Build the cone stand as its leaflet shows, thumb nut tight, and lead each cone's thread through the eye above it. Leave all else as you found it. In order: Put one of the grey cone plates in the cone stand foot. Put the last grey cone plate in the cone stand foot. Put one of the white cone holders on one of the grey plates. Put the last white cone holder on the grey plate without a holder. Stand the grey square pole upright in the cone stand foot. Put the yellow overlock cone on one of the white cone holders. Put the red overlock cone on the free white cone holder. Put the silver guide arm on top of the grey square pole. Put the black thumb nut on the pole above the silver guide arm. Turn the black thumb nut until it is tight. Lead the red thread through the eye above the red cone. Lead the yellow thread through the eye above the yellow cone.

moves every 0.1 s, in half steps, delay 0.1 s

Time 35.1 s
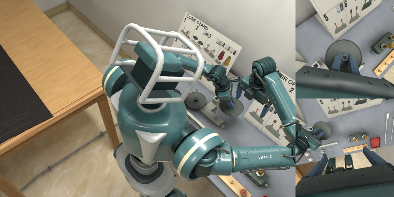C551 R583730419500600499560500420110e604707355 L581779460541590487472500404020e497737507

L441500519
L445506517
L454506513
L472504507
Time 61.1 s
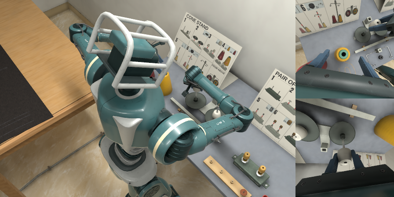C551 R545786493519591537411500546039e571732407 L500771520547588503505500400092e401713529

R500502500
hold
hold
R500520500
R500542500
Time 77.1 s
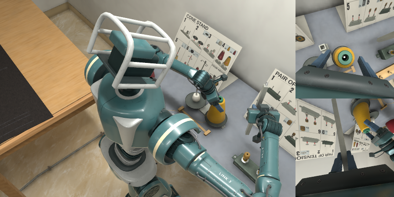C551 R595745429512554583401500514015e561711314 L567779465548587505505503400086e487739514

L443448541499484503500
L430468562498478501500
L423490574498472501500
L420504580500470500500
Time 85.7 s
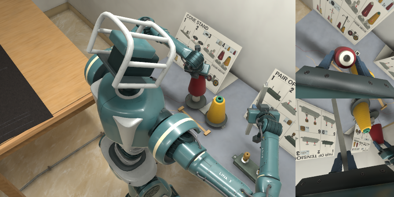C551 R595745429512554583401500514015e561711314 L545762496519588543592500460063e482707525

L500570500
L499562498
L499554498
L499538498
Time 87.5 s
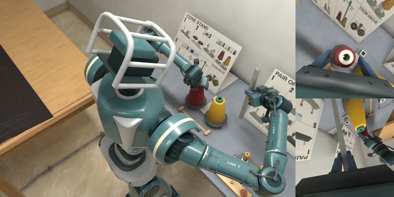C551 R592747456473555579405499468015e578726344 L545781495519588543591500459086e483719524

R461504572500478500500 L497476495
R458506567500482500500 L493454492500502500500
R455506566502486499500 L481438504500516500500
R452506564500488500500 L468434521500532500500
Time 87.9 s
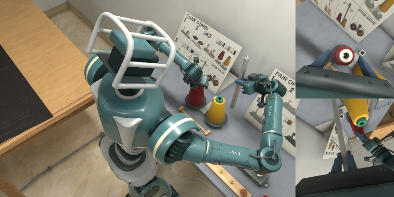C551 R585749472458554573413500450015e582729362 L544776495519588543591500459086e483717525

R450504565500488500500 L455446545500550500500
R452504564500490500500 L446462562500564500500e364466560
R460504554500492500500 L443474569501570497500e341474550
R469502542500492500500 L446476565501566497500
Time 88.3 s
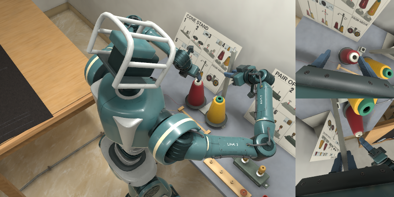C551 R575750486452554569418500443015e581730376 L535765503532588534572500431086e463709535

R483500522 L456480552502552499500
R492500507 L470484536500538500500
L485492518500520500500
hold
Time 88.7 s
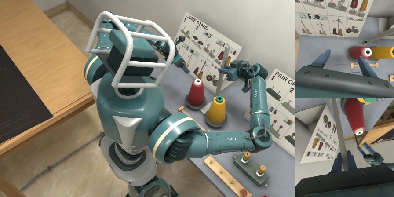C551 R570750492450555567420500440015e581730382 L526761514543588519540500409086e436706539

hold
L500500500501500502500
L500500500
L500500500500500500500
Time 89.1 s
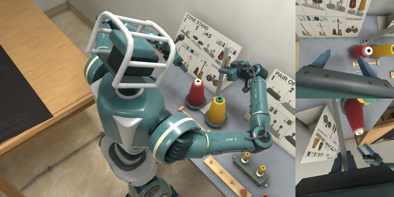C551 R570751491450555567420500440015e581730382 L525761515544588518538500407086e435706539

L501500497500500500464
R498502504499500498500 L503500477500496500500
R497506507496500498500 L507500454501494497500
R495508508496500498500 L511502433502492496500
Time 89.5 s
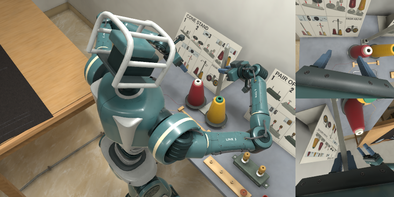C551 R570751492450555567420500440015e581730382 L525761513543588518539500408075e436706539

R494506506 L513502425502490496500e576498495
R495502503499500498500 L513502420502488496500
R498500501 L512500418502488496500
L514500417502488496500
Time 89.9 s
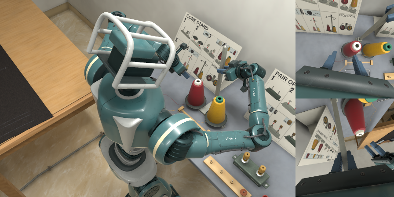C551 R569752493451557566420500440015e580730384 L528761498545586523545500411050e451707538

L515502419502488496500
L515502419502488496500
L512502418502490496500e600502450
L512500418502490496500e597506440
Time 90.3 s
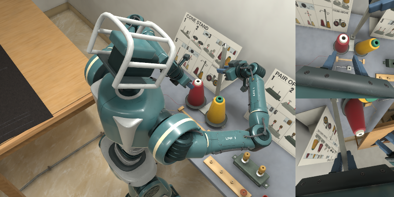C551 R569752493451557565420500440015e580730384 L531761483545585528552501414050e473709531

L512500423502490496500e590510433
L511500436501490495500e570508442
L508502451501492497500e551494456
L504500472e529486471
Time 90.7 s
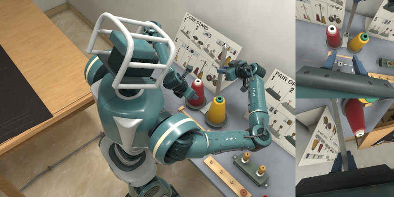C551 R569753493451557565420500440015e580730384 L534761465546582534559500419050e491710519

Le510492489
hold
hold
hold
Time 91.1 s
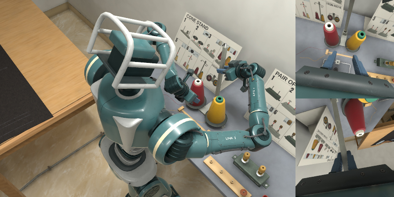C551 R569752493451557565420500440015e580730384 L535761461545582535560500420050e495708515

hold
R502504499
R501510497
R501510497
R500506500
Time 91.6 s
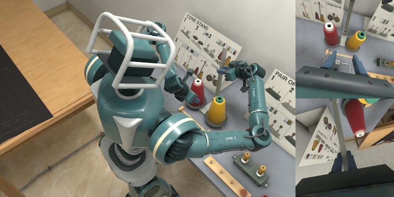C551 R569753493451557565420500440015e580730384 L535761461545582534560500420050e495708515

R500506500
R500508500
R500510500
R500508500
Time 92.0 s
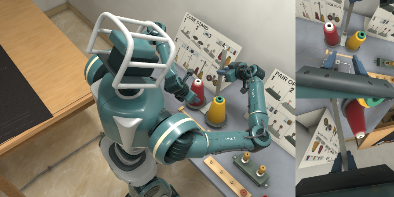C551 R569755493451557565420500440015e580731384 L535761461545582534560500420050e495708515

R500506500
hold
hold
hold
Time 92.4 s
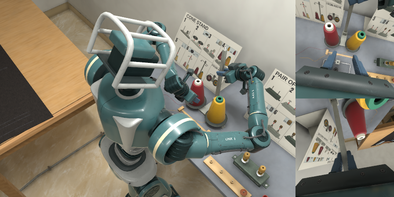C551 R569757493451557565420500440015e580732384 L535761461545582534560500420050e495708515

R500512500
R500524500
R500530500
R500526500
R500520500
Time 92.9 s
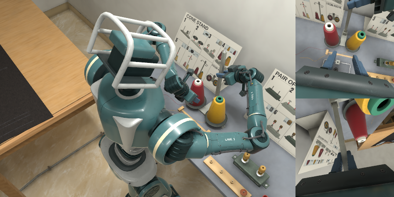C551 R569761493451557565420500440015e579734384 L535761461545582534560500420050e495708515

R500514500
R500506500
hold
hold
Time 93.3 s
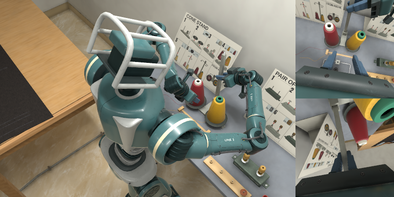C551 R569764493451557565420500440015e579735384 L535761461545582534560500420050e495708515

R500504500500500500518 L488502523500502500500
L477502548499504503500
L464500573498506504500
L458500586496506505500
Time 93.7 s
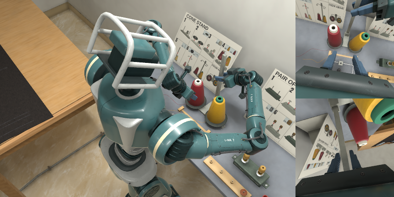C551 R569764493451557565420500440030e579735384 L532762466545583534559500419050e490708520

L455502592496506505500e377486571
L453502593497506507500
L453500593497506507500
R502498496 L453502593497506507500
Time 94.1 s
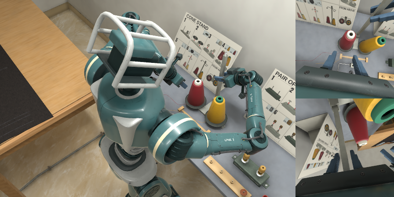C551 R569764493451557565420500440033e579735384 L522762487543586529555500416050e465706534

R514490480 L454502595498506504500
R529480459500500500516 L454500595498506504500
R538470435497504499500 L453500593497508507500
R534468420493512500500 L454500595497508507500
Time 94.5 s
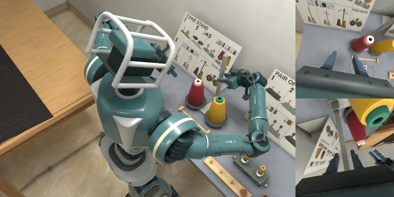C551 R573761487451557566420500440040e580734380 L511762507541588524551500414050e433706539

R496484419482528501500 L456500594499506505500
R454504423474544504500 L457500588499506505500
R429514431470550504500 L465500570
R423516434470552504500 L474498550499504503500
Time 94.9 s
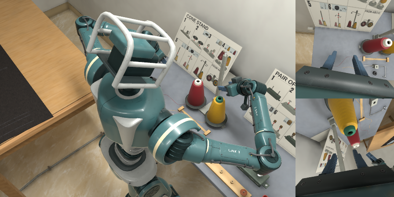C551 R572759472464565567410494457049e582729361 L503762523538590521547500412050e410707534

R421518438470552504500 L487500529
R421522438470554504500
R420534447472560503500e501522521
R420546459473566502500e501546560
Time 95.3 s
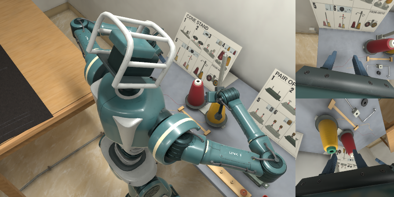C551 R554763457491580559401487502049e581723352 L499762531538591519545500411050e405707531

R422558479478568499500e497556602
R427566499482570497500e487562635
R432574515487570494500e466574650
R436578522489568493500e451560652
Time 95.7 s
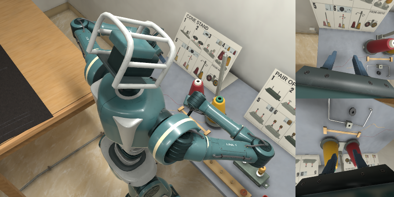C551 R537776453518588544414492550049e580734371 L499762530538591520545500411050e405707531

R445582521491558493500e450532632
R456586517494546494500e456510605
R474578511497528495500e471498568
R490562503e487490533
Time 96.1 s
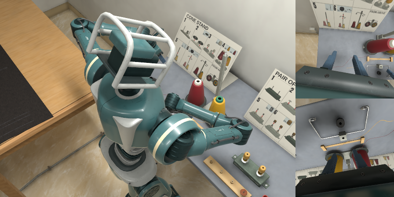C551 R527793457537588529439500579049e570743399 L499762530538591520545500411050e405708531

R500536500e499490510
R500514500499500503500e501496502
hold
hold
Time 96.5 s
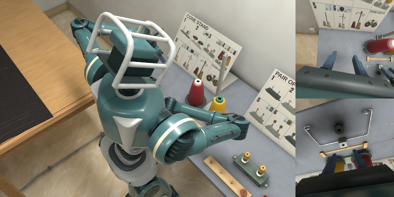C551 R526800458538588528441500581049e569741404 L499762530538591520545500411050e405707531

R503522501500500500500
R503546501
R503554501
R501546502
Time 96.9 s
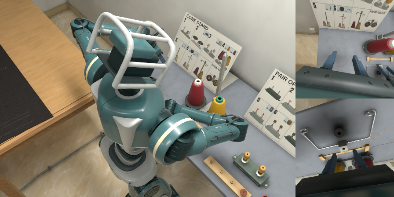C551 R526806458538588527441500581049e568743403 L499762530538591520545500411050e405707531

R501536502
R500526500
R500514500
hold
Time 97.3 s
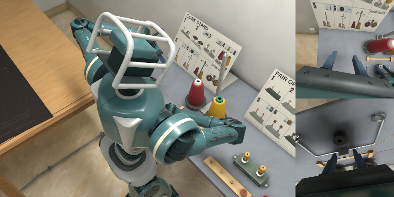C551 R527813458538588528441500581049e566747402 L499762530538591520545500411050e405707531

hold
R500498500500500500464
hold
R500500500
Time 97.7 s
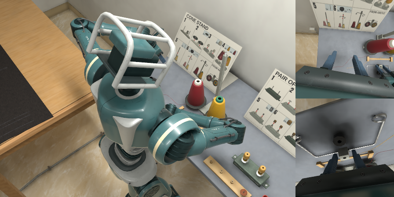C551 R527813458538588528441500581040e566747402 L499762530538591520545500411050e405707531

hold
hold
hold
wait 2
R500474500
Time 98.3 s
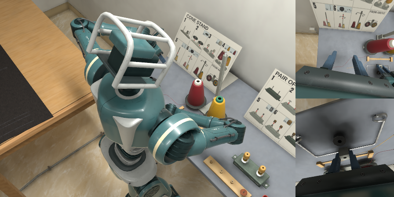C551 R527813458538588528441500581026e566747402 L499762530538591520545500411050e405707531

R500446500e512474509
R500418500e519446521
R500402500e521430527
R498392501e520418530
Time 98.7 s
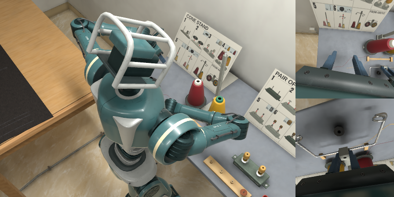C551 R527800458538588528441500581026e569741404 L499762530538591520545500411050e405708531

R500392500e516414528
R504392502e514418520
R508392505e514410512
R512394509e511404507
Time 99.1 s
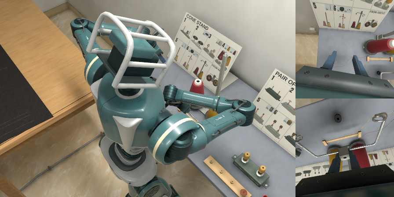C551 R527778458538588528441500581026e573724409 L499762530538591520545500411050e405707531

R519396512e510396497 Le500502500
R526398517e510408485
R531398521e507430480 L500502496498500501496e503496501
R536402525e510442473 L505510476498504504500e515492510
